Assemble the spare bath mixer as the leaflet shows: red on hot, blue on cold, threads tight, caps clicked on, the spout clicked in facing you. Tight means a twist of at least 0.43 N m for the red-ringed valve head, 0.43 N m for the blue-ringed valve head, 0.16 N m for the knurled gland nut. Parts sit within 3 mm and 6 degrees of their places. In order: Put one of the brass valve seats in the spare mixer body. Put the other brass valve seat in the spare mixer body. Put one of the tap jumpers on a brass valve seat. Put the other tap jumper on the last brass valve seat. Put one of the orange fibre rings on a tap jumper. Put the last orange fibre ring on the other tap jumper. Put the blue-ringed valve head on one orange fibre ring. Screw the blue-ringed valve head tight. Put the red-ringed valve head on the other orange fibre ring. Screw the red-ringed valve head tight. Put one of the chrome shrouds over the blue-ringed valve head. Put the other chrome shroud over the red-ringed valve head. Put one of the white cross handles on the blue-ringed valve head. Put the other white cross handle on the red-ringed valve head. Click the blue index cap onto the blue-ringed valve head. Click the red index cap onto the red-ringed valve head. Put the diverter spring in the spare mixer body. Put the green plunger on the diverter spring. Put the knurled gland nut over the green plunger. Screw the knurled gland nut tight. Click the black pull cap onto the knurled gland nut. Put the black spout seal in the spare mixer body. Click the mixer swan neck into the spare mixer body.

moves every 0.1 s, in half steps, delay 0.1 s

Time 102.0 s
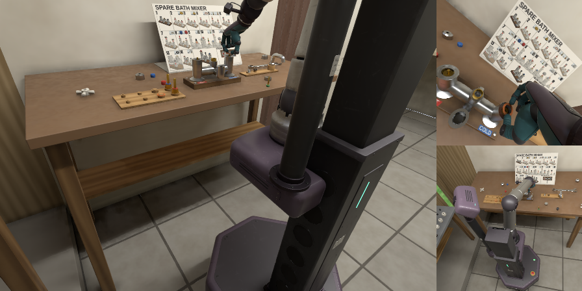C532 R515551509501600500444501583012t517527606i518565607m507543567r490541560l478540554e564469411

R500504500
hold
R501500498
hold
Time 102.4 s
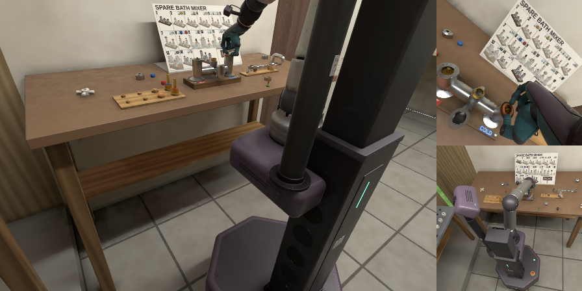C532 R514553509500600500444501583012t517527606i518565607m507543567r490541560l478540554e565469412

hold
R502496500
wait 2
R502494500t499501499i500498500
Rt500501500i500499500
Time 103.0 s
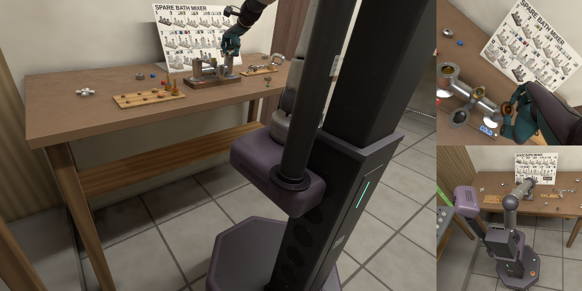C532 R514553509500600500444501583012t517527606i518565607m507543567r490541560l478540554e565469412

Rt500498500i500502500
R501492498t500495501i500505500
R499480496t499492501i499509500m500500502r500500502l500500501
R491466490500498502500t499495500i499507500m500500505r500499504l500500502
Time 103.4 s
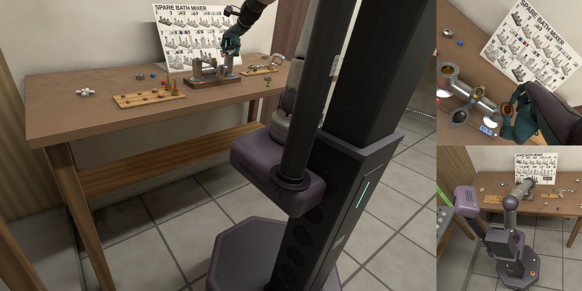C532 R515553509501600500444501583016t517524607i517568608m507543567r490541560l478540554e565469412

R470456468500490502500m500500506r500499504
R447454440502482500500r500500504l500500502
R420462412500474500500m500500503r500500502
R401472392500470500500r500500502l500500502
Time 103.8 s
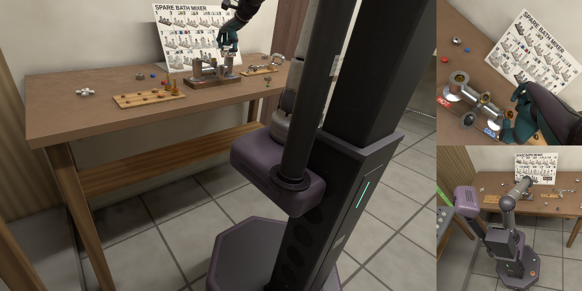C532 R509547504500600500439500579023t516520607i517573608m507543573r490540565l478540557e563469407

R387486378500466500500l501499503
R382496373500464500500l501499502
R384506373500462500500
R384514373498462500500
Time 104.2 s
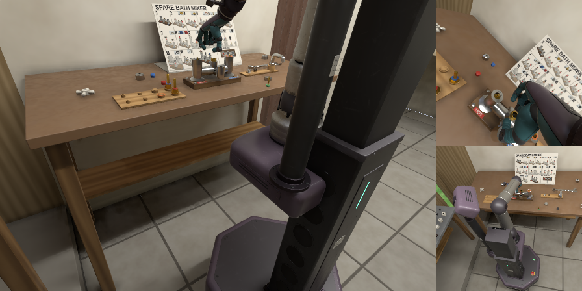C532 R489545482501600501424500565023t516520607i517573608m507543574r490540566l479539559e556468394

R384522373498464500500
R385528375499464502500
R387536376500464502500
R393544383500466502500e523500589
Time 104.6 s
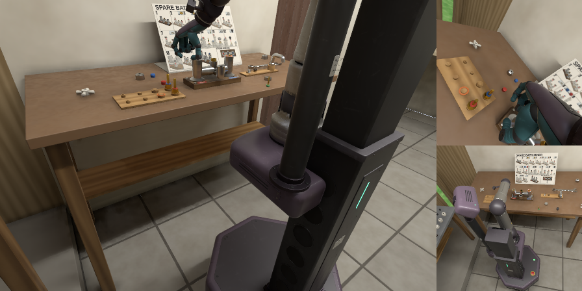C532 R473549465501600500414500551023t516520607i517573608m507543574r490540566l479539559e557468394

R406550397500470502500e517504615
R421554416499476502500e502510616
R445554441499482502500
R466550461
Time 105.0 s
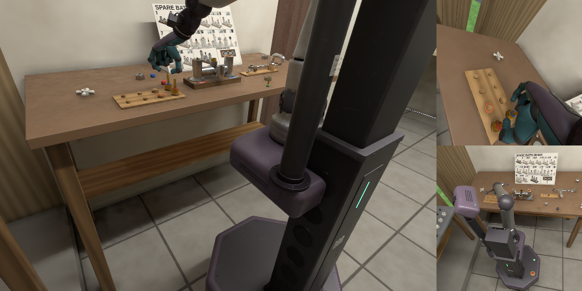C532 R458558449500600500407500536023t516520607i517573608m507543574r490540566l479539559e559469408

R485532481500494502500
hold
hold
R502498500500500500500
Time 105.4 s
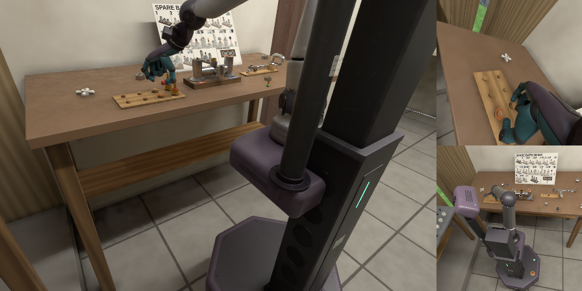C532 R455564446500600500406500533023t516520607i517573608m507543574r490540566l479539559e557470416

hold
hold
R502494500
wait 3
R504494501
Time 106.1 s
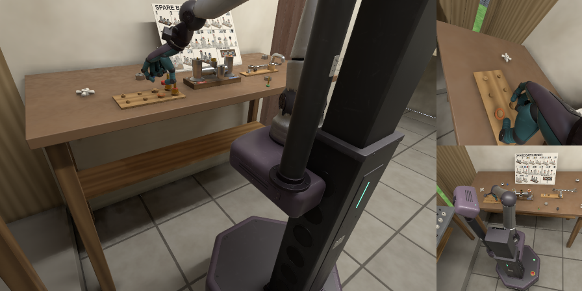C532 R455564446500600500406500533023t516520607i517573608m507543574r490540566l479539559e557470417

hold
hold
hold
R502510500
R502528501
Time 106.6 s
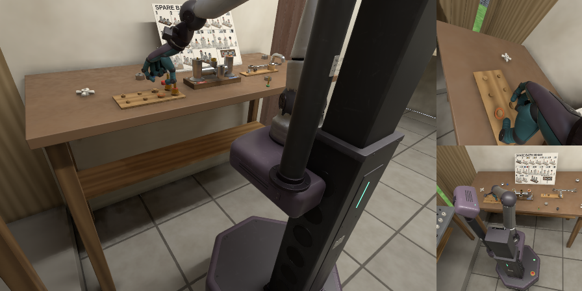C532 R455564446500600500406500533023t516520607i517573608m507543574r490540566l479539559e557470416

R502542501
R502546501
R502538500
R504530499
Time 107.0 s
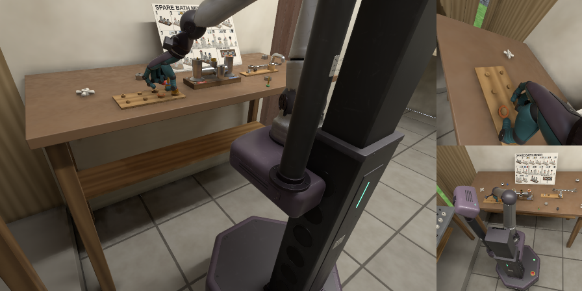C532 R455571446500600500406500533023t516520607i517573608m507543574r490540566l479539559e555471420

hold
hold
R502498500
hold
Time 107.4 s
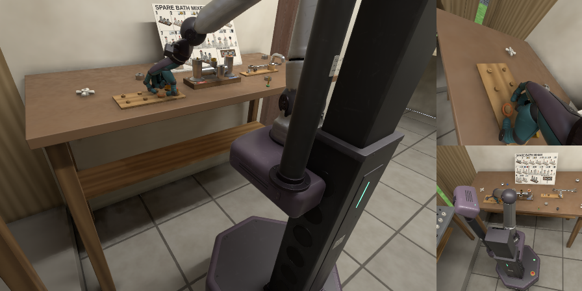C532 R455574446500600500406500533023t516520607i517573608m507543574r490540566l479539559e553471421

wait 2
Rt501505500i501495500
hold
Rt501505500i501495500
Ri500495500
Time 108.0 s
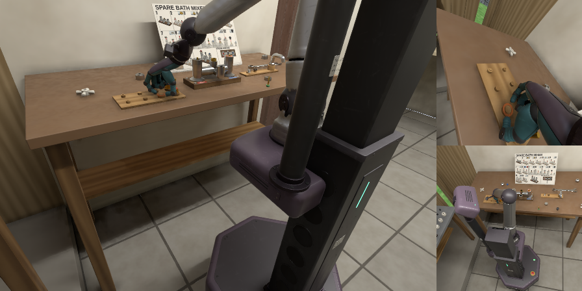C532 R455574446500600500406500533018t517523607i517570608m507543574r490540566l479539559e552471421

Ri500495500
Rt499497500i500495500
Rt499496500i500495500
Ri501495500
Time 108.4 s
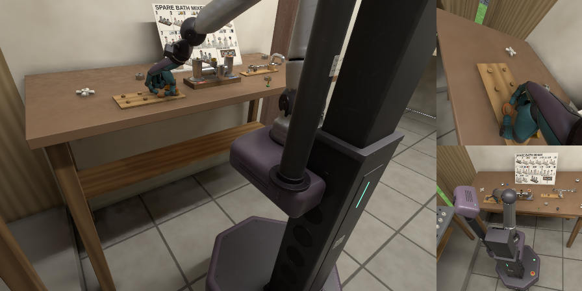C532 R455574446500600500406500533013t517525607i518564608m507543574r490540566l479539559e552471421

Rt500503499i500499499
Rt501505499i501498498m500500497r500500498l500500498
Ri500498498r500500497
Rt500503499i500497499m500500497l500500497
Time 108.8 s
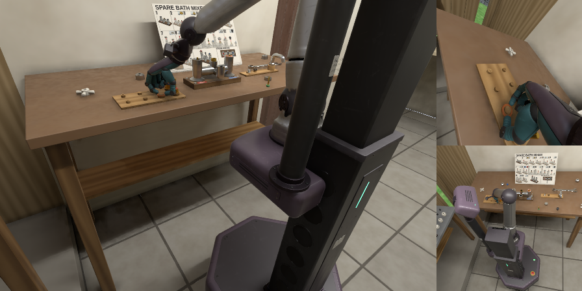C532 R455574446500600500406500533012t517525606i518563608m507543573r490540566l479539559e552471421

R502492500m500500497r500500497
R504482499m500500497r500500497l500500498
R504466501m500500497l500501498
R505448503500502500500i501496498m500500498r500501498l500501498
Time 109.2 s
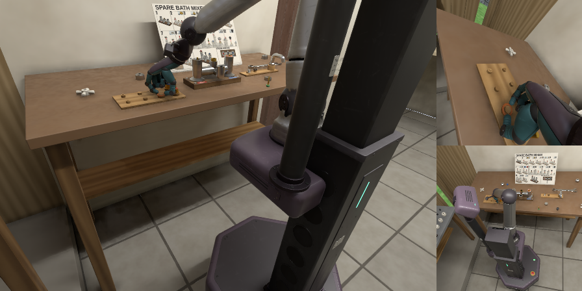C532 R455574446500600500406500533011t517527606i518564608m507543569r491540562l479539556e553471421

R509432512500506500500
R518420523500510500500
R529412538500518500500m500501499r499501499l500500499
R542404558500524500500
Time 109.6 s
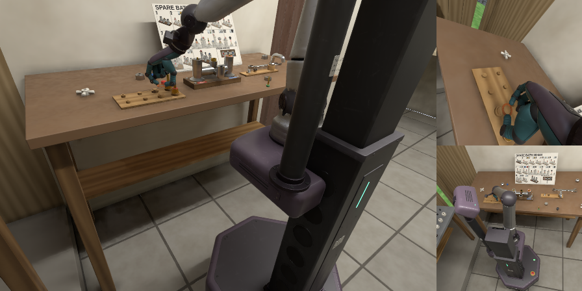C532 R456565448500600500406500535011t517527606i518564608m507543567r491541560l478540554e557470416

R557404579500534500500
R571408601500544500500
R585420618500552500500
R594438632498558500500
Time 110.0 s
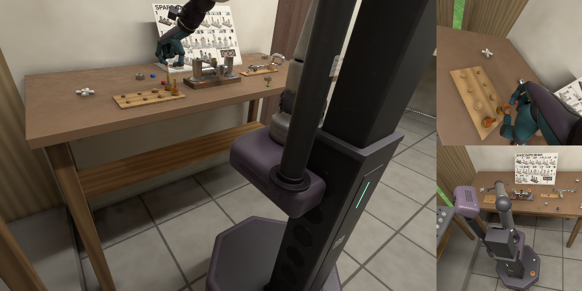C532 R464551459500600501414500550012t517527606i518564608m507544566r490541559l478540553e559468402

R594462632500558500500
R588490623500554500500
R570516597500544500500
R548530565500530500500e518502549
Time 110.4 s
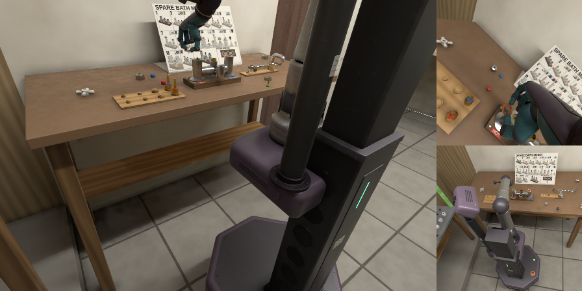C532 R478544479500600500433500574012t517527606i518564608m507544566r490541559l478540553e558468400

R527530535
R511520514
R505508503502502500500
R502500500
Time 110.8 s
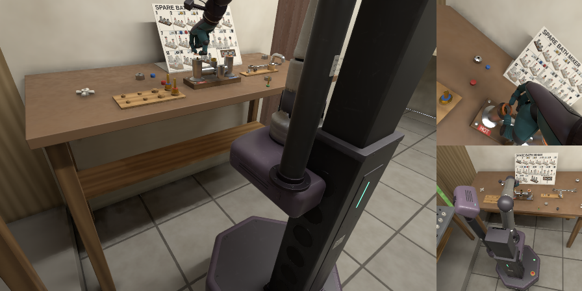C532 R484549488500600499443500582012t517527606i518564608m507544566r490541559l478540553e561469407

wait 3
R502496500
R502496501
R502500501
R500502502
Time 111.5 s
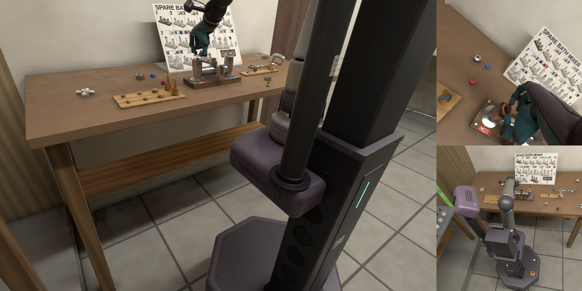C532 R484550488500600500443500582012t517527606i518564608m507544566r490541559l478540553e561469407

R500506500
R502508500
R502508500
R502504500
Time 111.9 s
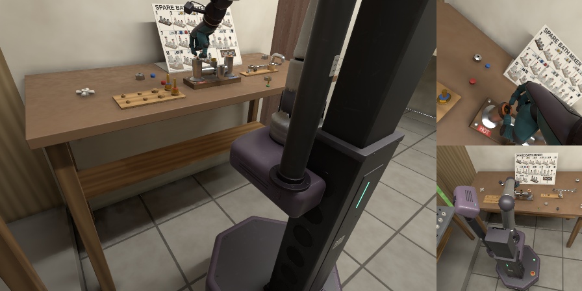C532 R484551488500600500443500582012t517527606i518564608m507544566r490541559l478540553e561469409

R502502500
R502502500
hold
hold
